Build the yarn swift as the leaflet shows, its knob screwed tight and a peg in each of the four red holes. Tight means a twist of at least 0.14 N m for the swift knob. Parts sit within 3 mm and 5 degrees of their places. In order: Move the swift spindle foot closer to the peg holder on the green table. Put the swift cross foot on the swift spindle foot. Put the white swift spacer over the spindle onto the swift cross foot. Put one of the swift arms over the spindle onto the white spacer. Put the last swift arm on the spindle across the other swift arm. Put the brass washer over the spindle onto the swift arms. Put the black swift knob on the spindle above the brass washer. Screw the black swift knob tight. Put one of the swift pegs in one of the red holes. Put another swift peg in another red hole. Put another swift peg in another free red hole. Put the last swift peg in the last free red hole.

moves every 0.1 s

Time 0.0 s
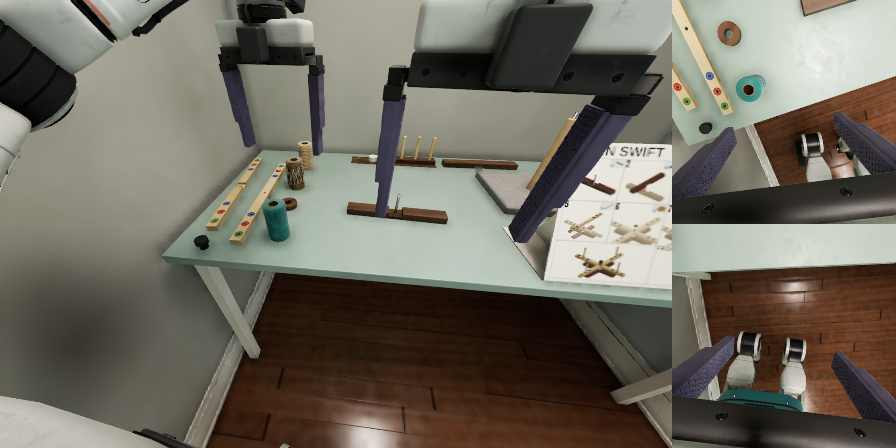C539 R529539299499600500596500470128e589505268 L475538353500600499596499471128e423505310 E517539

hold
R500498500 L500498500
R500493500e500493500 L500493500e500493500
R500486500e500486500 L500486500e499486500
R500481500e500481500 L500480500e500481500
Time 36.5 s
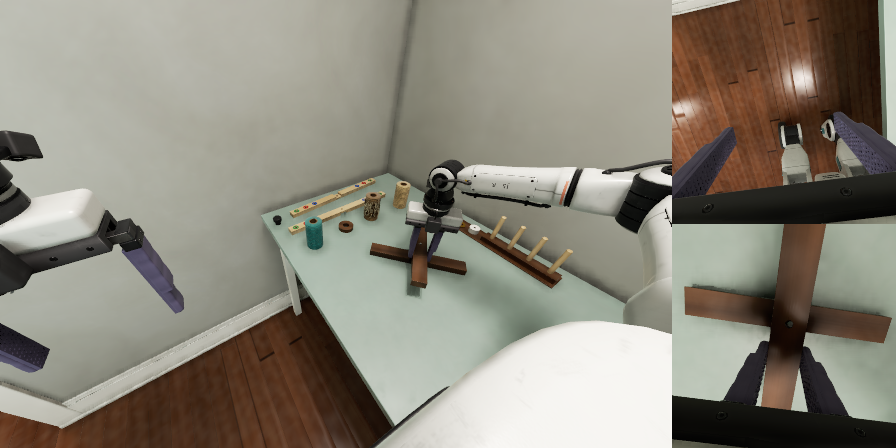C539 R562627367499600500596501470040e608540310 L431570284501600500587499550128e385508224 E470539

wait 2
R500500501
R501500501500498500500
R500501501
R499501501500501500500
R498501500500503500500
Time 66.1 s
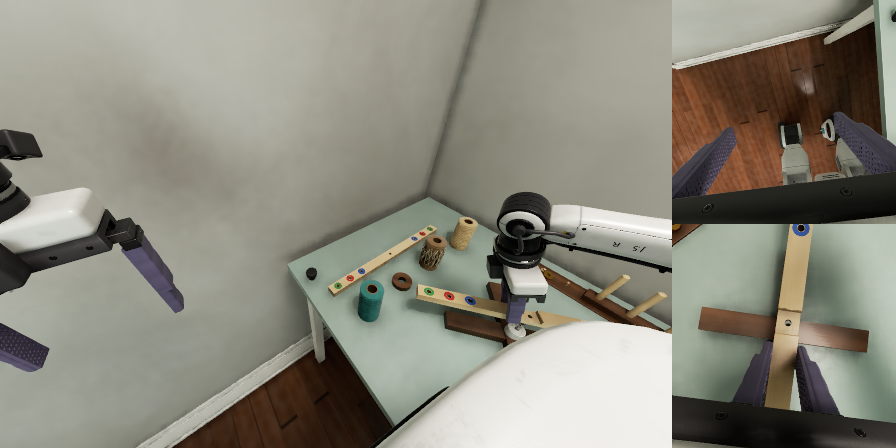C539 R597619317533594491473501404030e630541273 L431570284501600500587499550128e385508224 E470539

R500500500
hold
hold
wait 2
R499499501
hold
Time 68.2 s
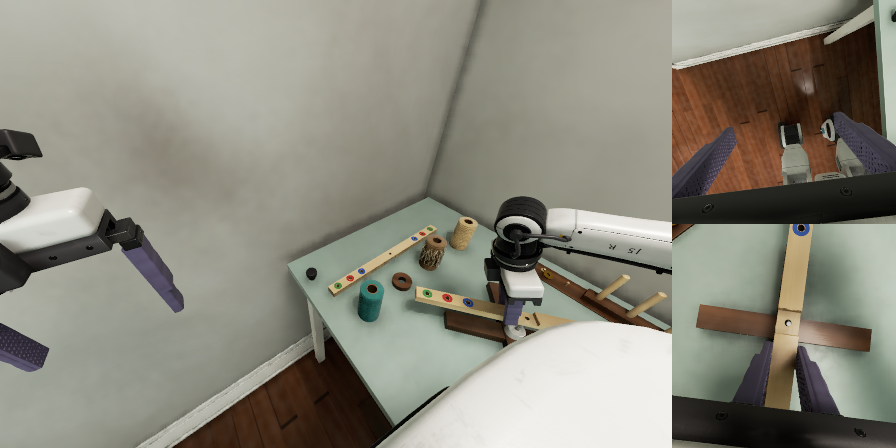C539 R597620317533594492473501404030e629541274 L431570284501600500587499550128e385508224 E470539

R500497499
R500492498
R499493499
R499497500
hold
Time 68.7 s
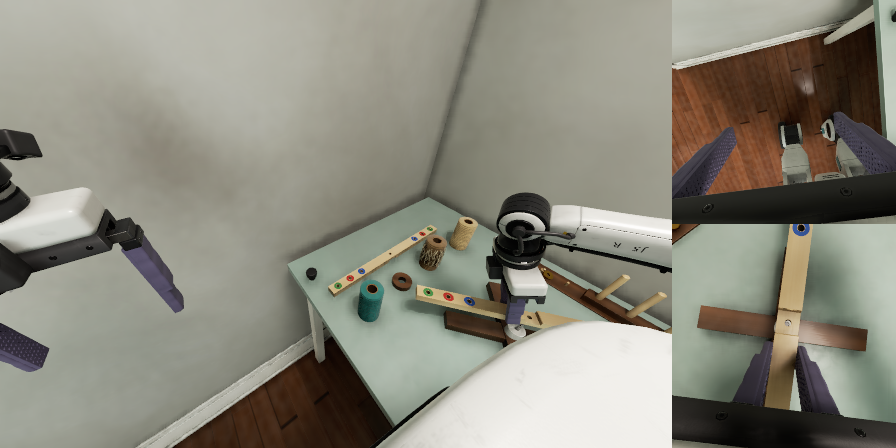C539 R597618316533594492473501404030e630541273 L431570284501600500587499550128e385508224 E470539

hold
R500500500
R501502500
R502504500
R501505500
R500505500
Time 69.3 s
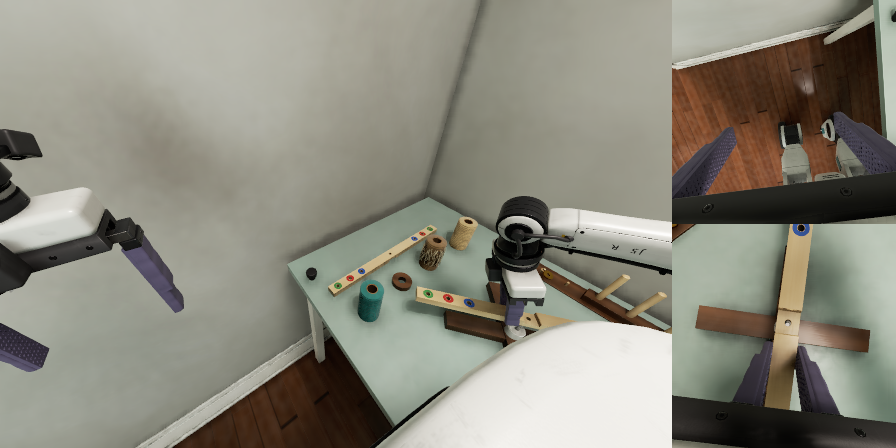C539 R597620316533594492473501404030e630541273 L431570284501600500587499550128e385508224 E470539

R500505500
R500504499
R500505499
R500505499
R501504499
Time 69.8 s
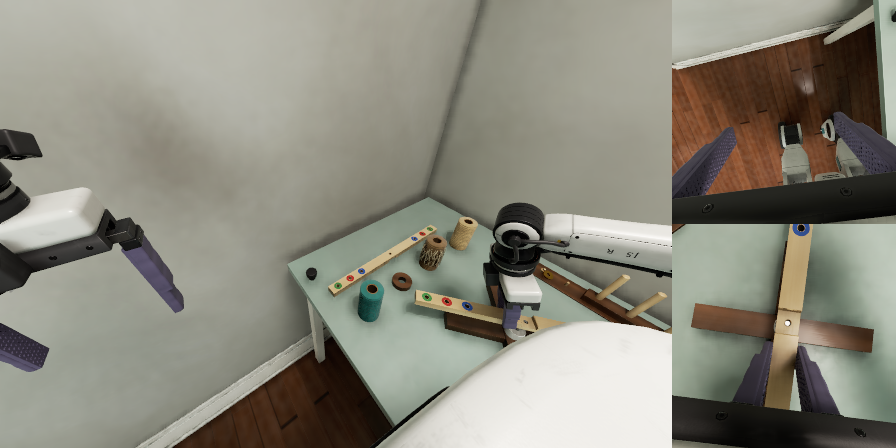C539 R597623316533594492473501404030e629540274 L431570284501600500587499550128e385508224 E470539

R501504500
R500504500
R500500500
hold
hold
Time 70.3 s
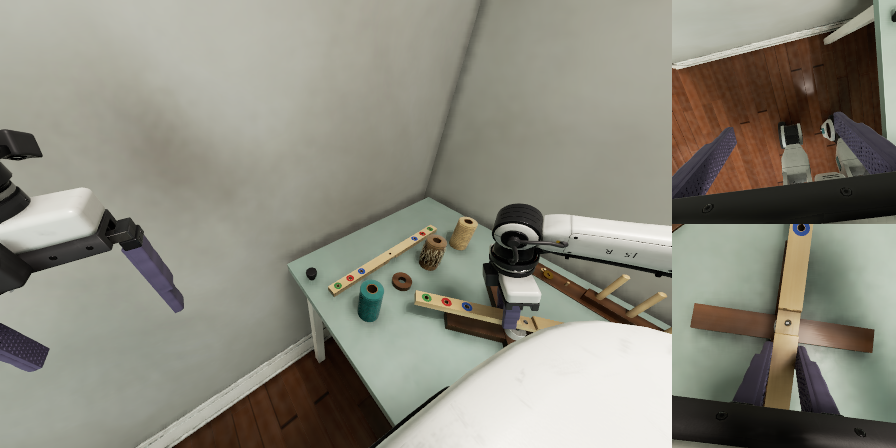C539 R597623316533594492473501404030e629540274 L431570284501600500587499550128e385508224 E470539

hold
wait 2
R500500501
hold
R500500502
hold
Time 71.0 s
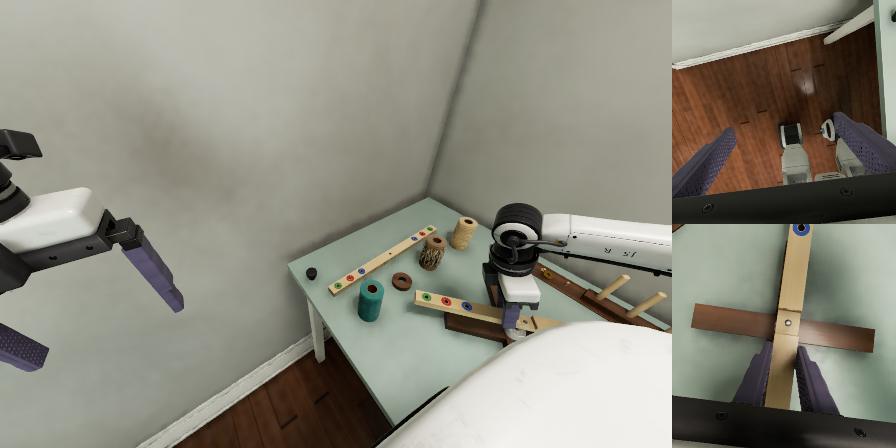C539 R597623316533594491473500404030e629540275 L431570284501600500587499550128e385508224 E470539

R499500501
R499500500
R499501499
R500500498
hold
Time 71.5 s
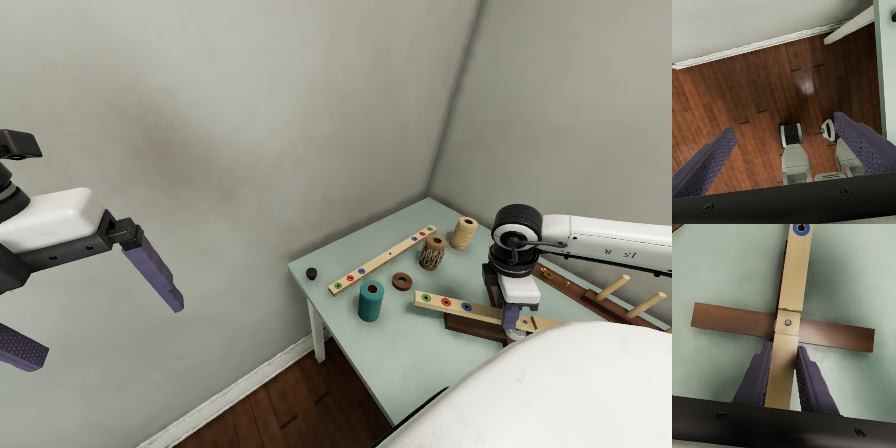C539 R597624316533594492474501404030e629540275 L431570284501600500587499550128e385508224 E470539

R501500499
R502500500
R502501500
R501501501
hold
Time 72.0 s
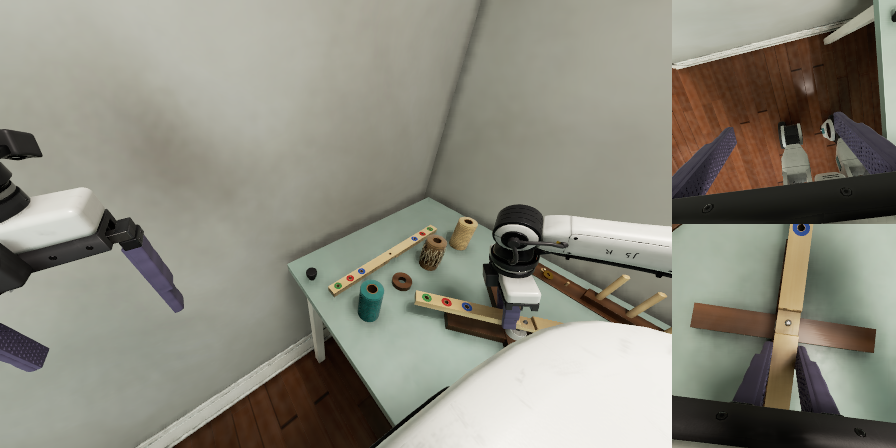C539 R597624316533594491473501404030e629540274 L431570284501600500587499550128e385508224 E470539

R499500501
hold
R500501500
R500501499
hold
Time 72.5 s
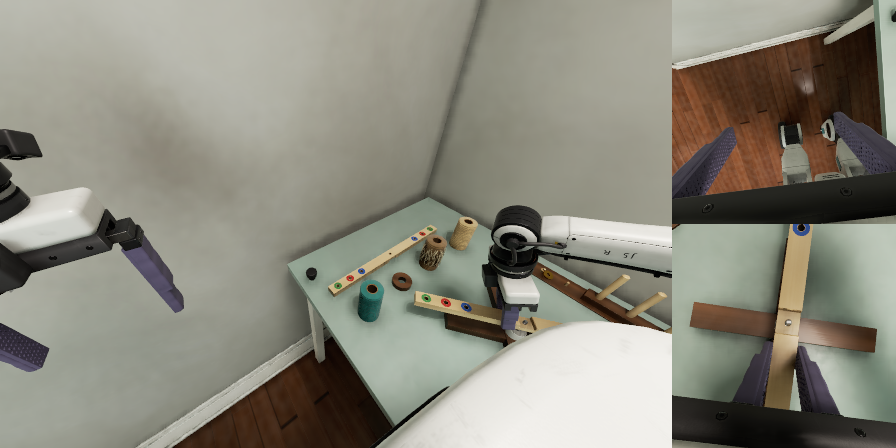C539 R597625316533594492473501404030e629540275 L431570284501600500587499550128e385508224 E470539

hold
hold
R500501500
R500503500
R500504500
R499504500
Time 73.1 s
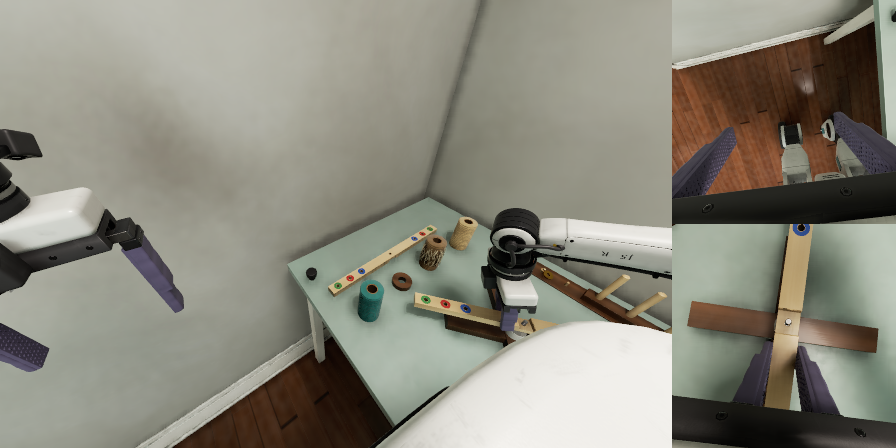C539 R597626316533594491473500404030e629540275 L431570284501600500587499550128e385508224 E470539

R499504501
R500504501
R500504501
R500505500
R500505500
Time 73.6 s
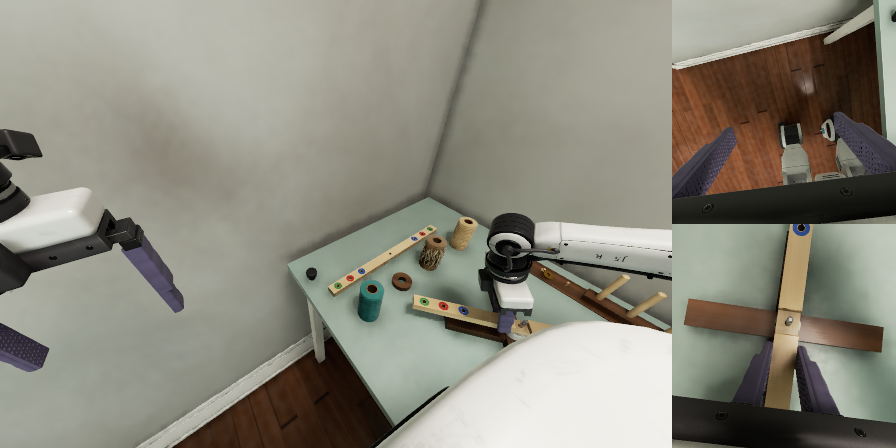C539 R597629316533594492473501404030e629540277 L431570284501600500587499550128e385508224 E470539

R500504499
hold
hold
R500500500
hold
R500500500500500500516
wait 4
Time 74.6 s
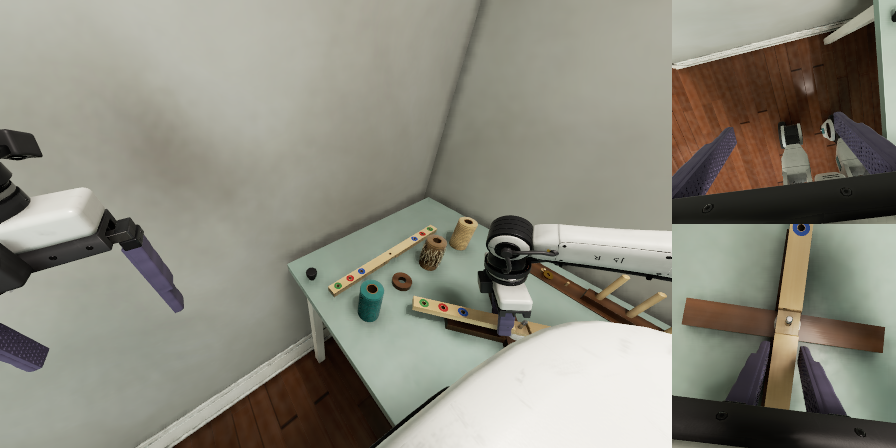C539 R597630316533594492473501404046e629540277 L431570284501600500587499550128e385508224 E470539

hold
hold
R498489503
R495475506
R484478518500496501500
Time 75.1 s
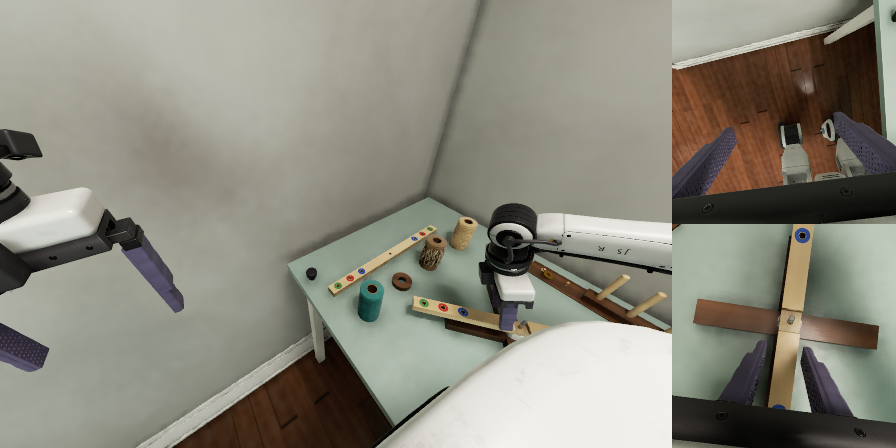C539 R595623319532594492474501403046e629540277 L431570284501600500587499550128e385508225 E470539

R471491532501491503500
R463498540501487505500
R462499541500484506500
R463499541500483507500
R464499542501482507500
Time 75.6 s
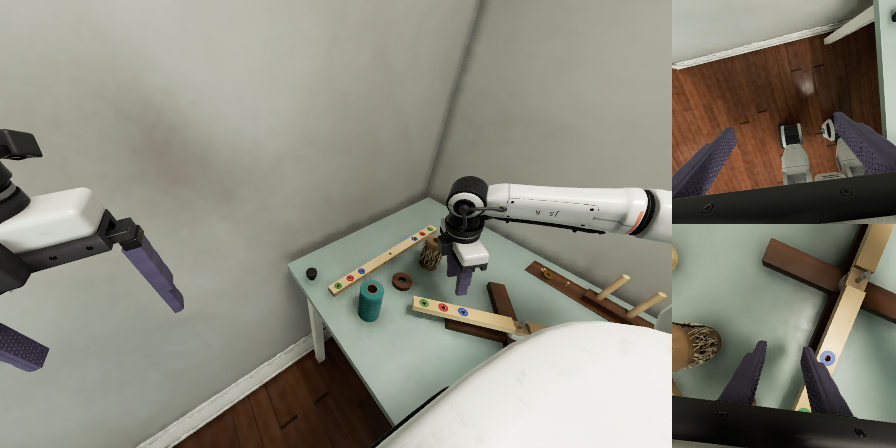C539 R575621341523597500502500400046e620540296 L431570284501600500587499550128e385508224 E470539

R465499542501482507500
R465498542500483507500e478498529
R466499542499483507500e476496528
R468501542499483507500e475497526
R475502544499483507500e475499523
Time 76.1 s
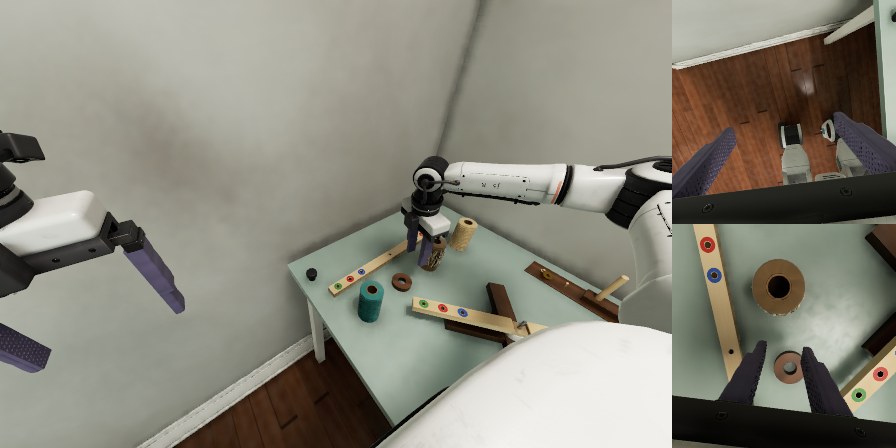C539 R556622364510599503535500406046e606540312 L431571284501600500587499550128e385508224 E470539

R481503546498483507500
R487504546498483506500
R492507543498484505500
R496513529499489504500
R500518511500495502500
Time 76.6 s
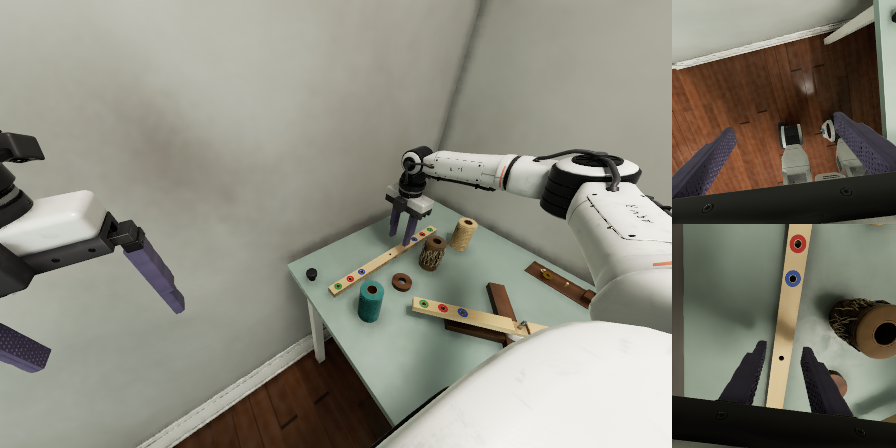C539 R551627385499600500558500419046e591542323 L431571284501600500587499550128e385508224 E470539

R502514502
hold
hold
hold
hold
R501509500
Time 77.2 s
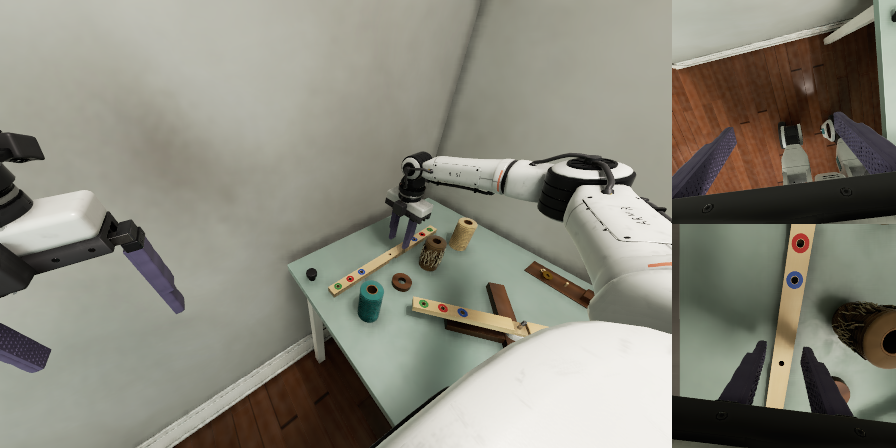C539 R551629385499600501559501419046e591544323 L431571284501600500587499550128e385508224 E470539

R501517501
R501520500
R501519500
R501517500
R500514501
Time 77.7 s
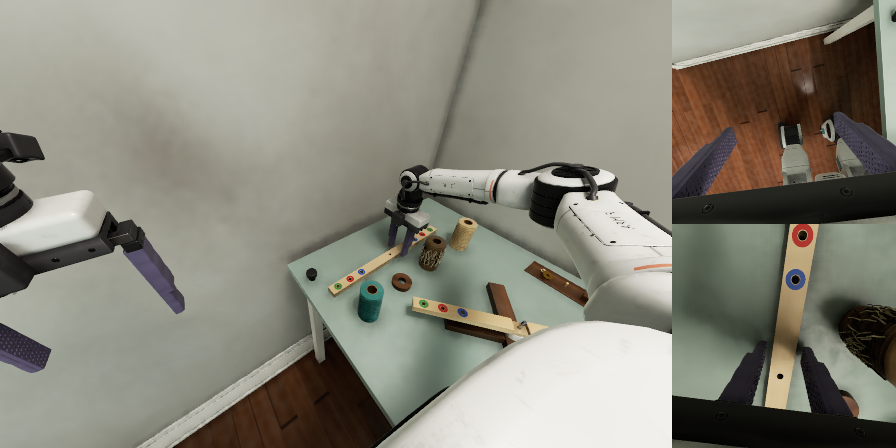C539 R552639385499600500559501419046e589547324 L431571284501600500587499550128e385508224 E470539

R500508501
hold
R500500500
R500500500500500500460
R500500500500500500460
R500500500500500500460
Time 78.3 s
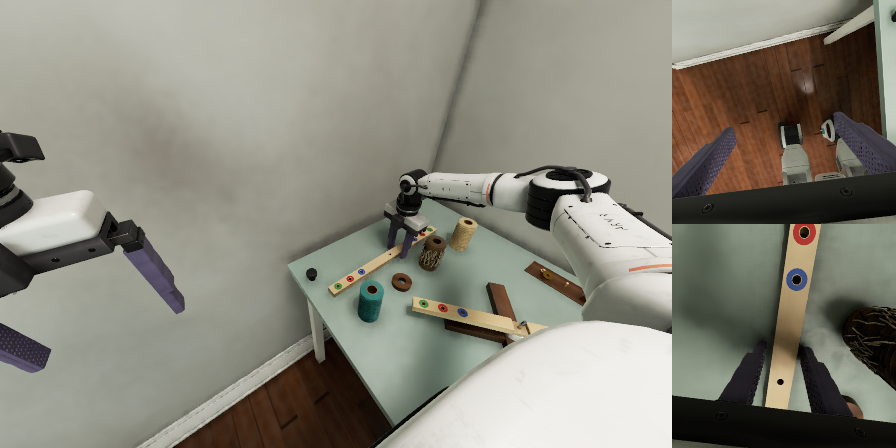C539 R552641385499600501559501419046e588548324 L431571284501600500587499550128e385508224 E470539

hold
R500500500500500500467
hold
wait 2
R500489500
R500477501
